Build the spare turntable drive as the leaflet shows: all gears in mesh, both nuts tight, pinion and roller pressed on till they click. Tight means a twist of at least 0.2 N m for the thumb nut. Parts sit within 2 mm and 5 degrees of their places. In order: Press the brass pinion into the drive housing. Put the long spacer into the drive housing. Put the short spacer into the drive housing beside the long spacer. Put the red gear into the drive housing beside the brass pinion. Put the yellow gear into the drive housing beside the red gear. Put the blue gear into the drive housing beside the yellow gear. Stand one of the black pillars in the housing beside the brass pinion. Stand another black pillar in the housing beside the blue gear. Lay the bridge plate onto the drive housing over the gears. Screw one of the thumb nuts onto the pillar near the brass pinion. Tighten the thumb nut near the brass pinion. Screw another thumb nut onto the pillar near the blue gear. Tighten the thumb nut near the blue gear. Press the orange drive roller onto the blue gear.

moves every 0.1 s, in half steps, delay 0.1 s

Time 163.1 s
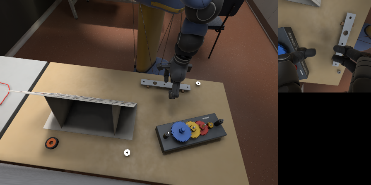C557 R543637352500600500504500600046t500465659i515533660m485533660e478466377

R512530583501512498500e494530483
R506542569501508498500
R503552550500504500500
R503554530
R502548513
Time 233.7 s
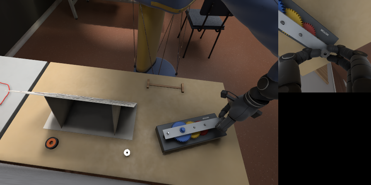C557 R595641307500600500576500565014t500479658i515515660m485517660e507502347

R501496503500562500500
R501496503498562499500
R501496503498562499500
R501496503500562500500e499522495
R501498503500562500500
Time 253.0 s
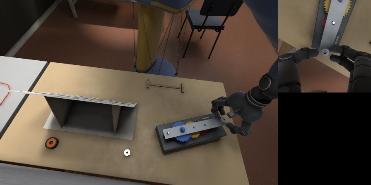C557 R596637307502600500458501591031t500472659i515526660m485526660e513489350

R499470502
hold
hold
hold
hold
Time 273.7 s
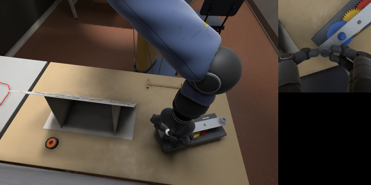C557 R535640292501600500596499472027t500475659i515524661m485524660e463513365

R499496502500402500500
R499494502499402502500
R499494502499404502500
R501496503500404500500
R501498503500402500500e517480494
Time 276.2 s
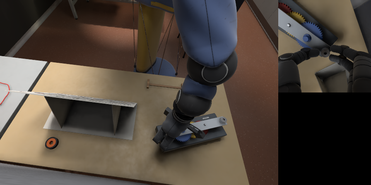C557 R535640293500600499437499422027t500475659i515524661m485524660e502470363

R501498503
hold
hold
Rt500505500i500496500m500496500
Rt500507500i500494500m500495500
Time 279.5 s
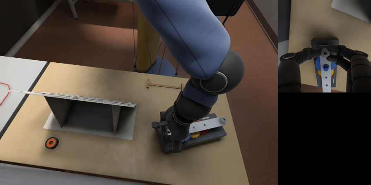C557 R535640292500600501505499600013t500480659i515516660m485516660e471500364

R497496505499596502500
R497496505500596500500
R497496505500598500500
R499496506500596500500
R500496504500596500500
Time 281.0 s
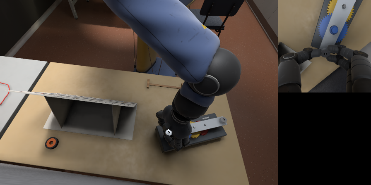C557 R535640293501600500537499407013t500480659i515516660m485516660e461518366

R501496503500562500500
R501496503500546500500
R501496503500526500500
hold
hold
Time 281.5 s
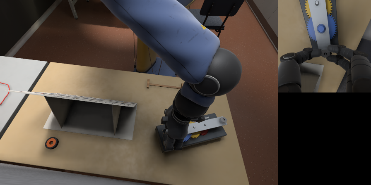C557 R535640293501600500502500400014t500480659i515517660m485516660e461519366

Rt500504498i500497499
Rt500501499i500499499m500499499
Rt500499500i500501500m500501500
Rt500498500i500502500m500502500
Rt500497500i500503500m500504500
Rt500496500i500504500m500505500
Rt500495500i500506500m500507500
Rt500497500m500504500
Rt500499500
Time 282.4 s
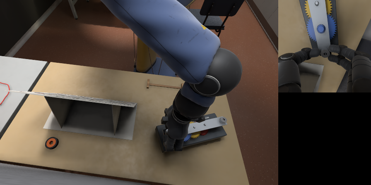C557 R535640293501600500502500400025t500475659i515522660m485523660e461519366

hold
hold
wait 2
R499496502498486499500
R498496503498468499500
R498494503499450502500
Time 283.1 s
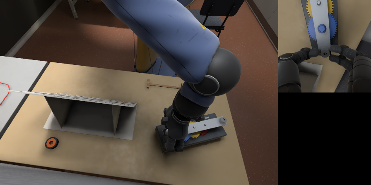C557 R535640293501600499513499401027t500474659i515524660m485524660e460518366

R499494502499434502500
R499496502500420500500
R499494502500412500500
R499492502500406500500
R498494503500404500500e510492494
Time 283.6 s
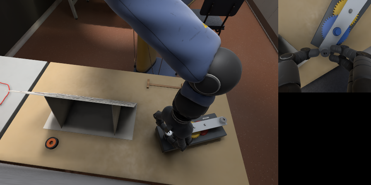C557 R535640293501600500578499437027t500474659i515524660m485524660e462516366

R500496504500404500500
R499494502499402502500
R499496502499402502500
R502496501500402500500
R501498503500402500500
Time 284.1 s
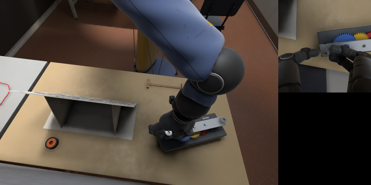C557 R535640293500600500597500524027t500474659i515524660m485524660e464511365

R499496502500402500500
R499494502500404500500e517480494
R501496503500404500500
R501496503500402500500
R501494503498400499500
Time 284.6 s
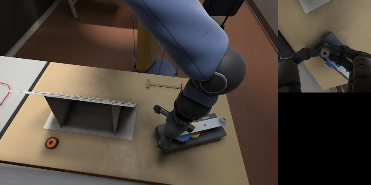C557 R535640292499600501540500592027t500474659i515524660m485524660e468504364

R501496503498398499500
R499496502500398500500
R500496504500398500500
R501494503500398500500
R500494504500398500500e535462495
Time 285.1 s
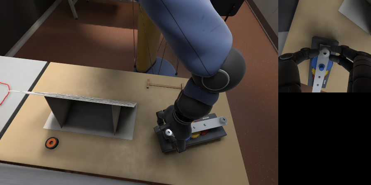C557 R535639292499600500447499585027t500474659i515524660m485524660e475493364

R500496504500398500500
R500496504498398499500
R500496504501398498500
R501496503501398498500
R501496503500396500500
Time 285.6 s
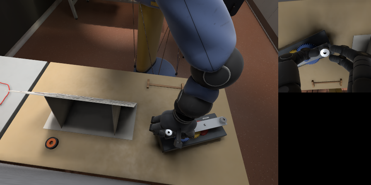C557 R535640293499600500400499495027t500474659i515524660m485524660e486481363

R498496503498400499500
R498494503500406500500
R500496504500416500500
R500498504500432500500
R498500503501452498500
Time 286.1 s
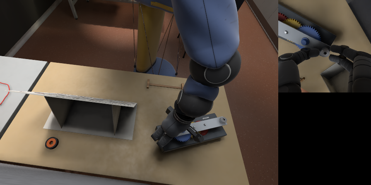C557 R535640293499600499429499430027t500474659i515524660m485524660e499472363

R499498502499472497500
R499498502498486499500
R498496503500494500500
hold
R501496503
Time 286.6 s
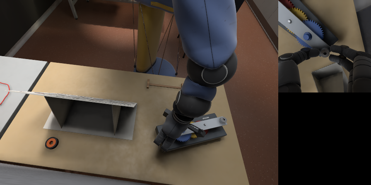C557 R535640293500600500440500420027t500474659i515524660m485524660e501471363

hold
Rt500506500i500495500m500495500
hold
Rt500506500i500495500m500495500
Rt500499500i500494500m500495500
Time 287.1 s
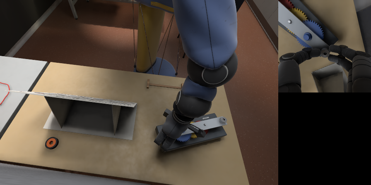C557 R535640293500600500440500420018t500479659i515520660m485519660e501471363

Ri500495500m500495500
Rt500498499i500494500m500499500
Rt500501499i500499499
Rt500504498i500499499m500499499
Rt500505498i500499498m500498499
hold
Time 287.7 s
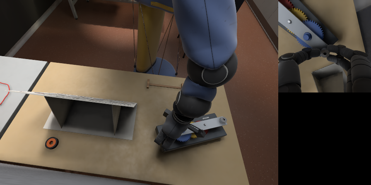C557 R535640293500600500440500420015t500479658i515516660m485516660e501471363

Ri500497499m500497499
hold
Rm500497499
hold
R501496503500504500500
R501496503500520500500
R501496503498538499500
R501496503498556499500t500504499m500497499
R500496504500572500500i500497498m500496498
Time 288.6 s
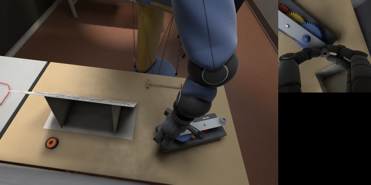C557 R535640293500600499425499434014t500479658i515515660m485516660e496473363

R499496502500586500500t500504498i500496498
R499496502500594500500t500504498
R499496502500596500500
R499496502500596500500
R499496502500596500500
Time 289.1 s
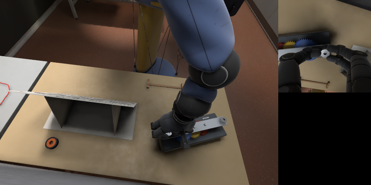C557 R535640292500600499401500512013t500480658i515515660m485516660e483483364

R501496503500598500500
R501496503500598500500
R499496502500596500500
R499496502500596500500
R499496502500596500500
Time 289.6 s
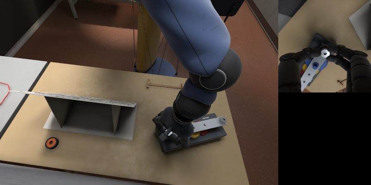C557 R535640292500600500457501590013t500480658i515515660m485516660e473495364

R501496503500596500500
R500498504502596501500
R498496503502596501500
R498498503500598500500
R498496503500598500500
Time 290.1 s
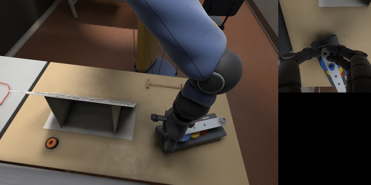C557 R535640292500600500537500593013t500480658i515515660m485516660e467505365

R498496503500596500500
R498498503500596500500
R500498504500596500500
R500496504500596500500
R500496504500596500500
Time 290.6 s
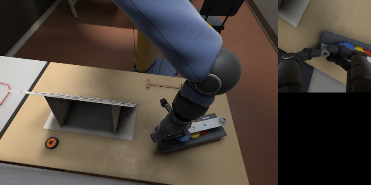C557 R535640292501600500596499528013t500480658i515515660m485516660e463512365

R500496504500598500500
R501498503500598500500
R501498503500596500500
R501496503500596500500
R501496503500596500500
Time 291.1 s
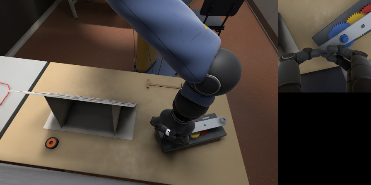C557 R535640293500600499581499441013t500480658i515515660m485516659e462517365

R501496503500594500500
R500496504500588500500
R501496503498576499500
R501496503498558499500
R500496504501538498500
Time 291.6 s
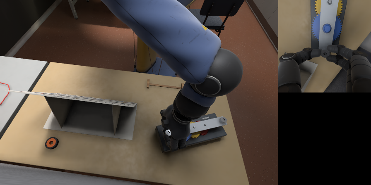C557 R535640293500600499510499401013t500480658i515515660m485516660e461519366

R501496503501520498500
R501496503500506500500t500503499i500497498m500497499
Rm500498499
hold
Rt500502499i500498499
Rt500501500i500499500m500499500
Rt500499500i500501500m500501500
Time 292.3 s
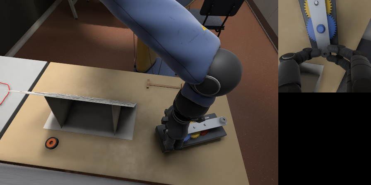C557 R535640293500600499502499400015t500479659i515516660m485516660e461520365

Rt500497500i500503500m500503500
Rt500496500i500504500m500504500
Rt500494500i500507500m500507500
Rt500497500i500507500m500506500
Rt500499500i500505500
Rt500501500
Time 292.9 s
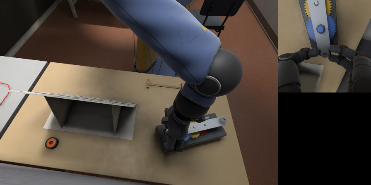C557 R535640293500600499502499400027t500474659i515524660m485524660e461520365

hold
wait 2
R498496503500496500500
R498496503500482500500
R498494503500464500500
R500494504500444500500
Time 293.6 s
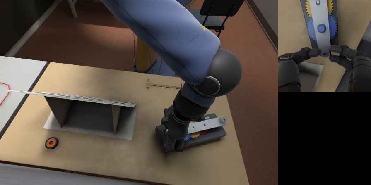C557 R535640293500600500511500401027t500475659i515524660m485524660e461519365

R499494502500428500500
R499494502500416500500
R499492502500410500500
R501492503500406500500
R499494502500404500500e510492494
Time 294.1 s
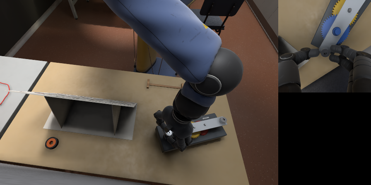C557 R535640293500600500575500434027t500475659i515524660m485524660e462517365

R499494502500402500500
R499494502500402500500
R499496502500402500500
R499496502500402500500
R501496503500404500500
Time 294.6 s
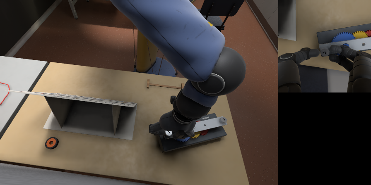C557 R535639292500600501598500520027t500475659i515524660m485524660e464512365

R501496503500404500500
R499496502500402500500
R500496500498402499500
R502496501498402499500e519474495
R501496503500402500500
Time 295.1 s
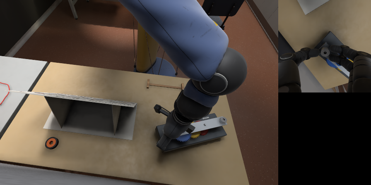C557 R535639292500600500543500590027t500475659i515524660m485524660e468505364

R501496503500402500500
R501496503500400500500
R501494503500398500500
R500496504501398498500
R500496504501398498500
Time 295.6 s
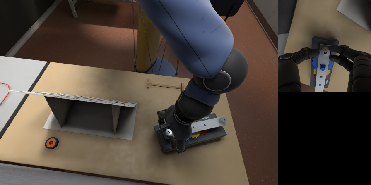C557 R535639292499600500452499588027t500475659i515524660m485524660e475494364

R500496504498398499500
R502496504498398499500
R500496504500398500500
R498496503500398500500
R498496503501398498500
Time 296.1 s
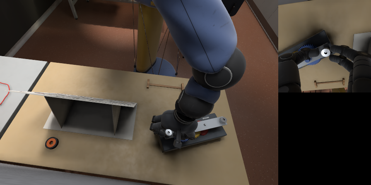C557 R535640292499600499400499501027t500475659i515524660m485524660e485482363

R500494504501400498500
R499494506500408500500
R499496506500420500500
R498498503501436498500
R497500501499456497500
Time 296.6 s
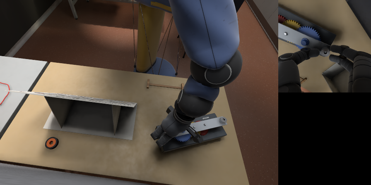C557 R535639293499600500426499432027t500475659i515524660m485524660e497473363

R499502502498474499500
R500500504500488500500
R500498504500496500500
hold
hold
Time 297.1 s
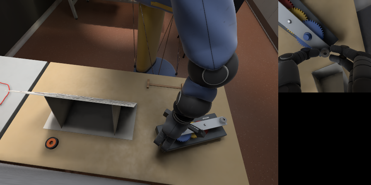C557 R535640293500600500440499420027t500475659i515524660m485524660e498472363

Rt500504500i500496500m500497500
R501496503t500506500i500495500m500495500
Ri500495500
Rt500504500i500495500m500495500
Rt500498500i500495500m500495500
Ri500495500m500495500
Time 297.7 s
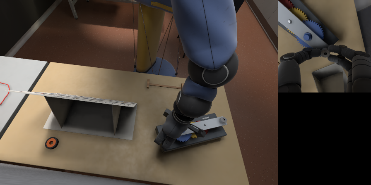C557 R535640293500600500440499420016t500480659i515518660m485519660e498472363

Rt500500499i500499499m500500499
R501498503t500503498i500499499m500500499
Rt500505498i500498498m500498498
Ri500497498
Rt500505498i500496498m500496498
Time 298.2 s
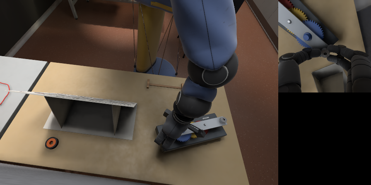C557 R535641293500600500439499420014t500480658i515516660m485516659e498473363

Rm500496499
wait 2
R501496503500502500500
R501496503500514500500
R501496503500530500500
R499494502500552500500
R499494502500570500500
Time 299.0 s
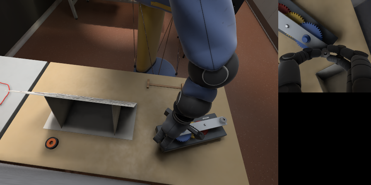C557 R535640293500600500419500442014t500480658i515516659m485516660e495475363

R499496502500584500500
R499494502500592500500
R501496503500594500500
R502496501500596500500
R500496500500598500500
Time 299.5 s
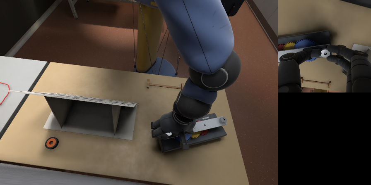C557 R535641292500600500401500516013t500480658i515516659m485516660e482485363

R499496502500596500500
R499496502500596500500
R501496503502596501500
R499496502502596501500
R499496502500596500500
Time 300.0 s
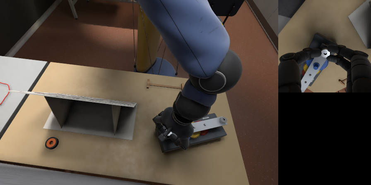C557 R535641292501600501452500588013t500480658i515516659m485516660e473497364

R498496503499598502500
R498496503499598502500
R500496504500596500500
R500496504500596500500
R500496504500596500500
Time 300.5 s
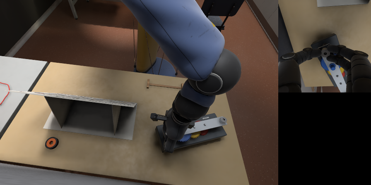C557 R535641292501600500540500592013t500480658i515516659m485516660e466506365

R500496504500596500500
R500496504500596500500
R500496504500598500500
R500496504502598501500
R500496504500596500500
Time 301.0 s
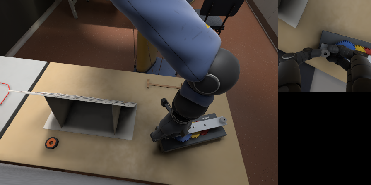C557 R535641292501600500599499515013t500480658i515516659m485516660e463513365

R501496505500596500500
R501496505500596500500
R500496504501596498500
R500496504500598500500
R500496504500598500500
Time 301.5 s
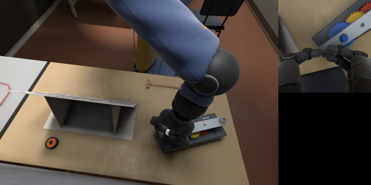C557 R535641293500600499579499438013t500480658i515515659m485516660e461517366

R501496503500596500500
R501496503500588500500
R500496504500580500500
R501496503500564500500
R501496503500546500500
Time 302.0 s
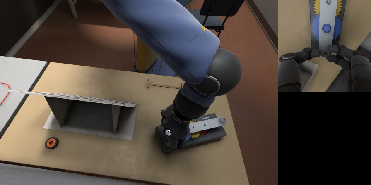C557 R535641293500600499513499401013t500480658i515515659m485516660e461520365

R501496503500524500500
R500496504500508500500
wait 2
Rt500502499i500499500m500498499
Rt500501500i500499500m500499500
Rt500498500i500501500m500501500
Rt500497500i500503500m500503500
Rt500496500i500504500m500504500
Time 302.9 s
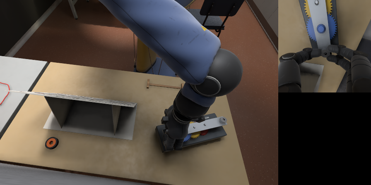C557 R535641293500600499501499400016t500478658i515517660m485518660e461520365

Rt500495500i500506500m500506500
Rt500497500i500506500m500506500
Ri500504500m500504500
hold
hold
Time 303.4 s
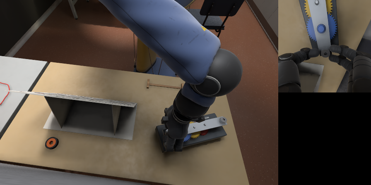C557 R535641293500600499501499400027t500474658i515524660m485524660e461520365

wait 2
R499496502500492500500
R499494502500478500500
R501494503500460500500
R501492503500442500500
R499492502500426500500
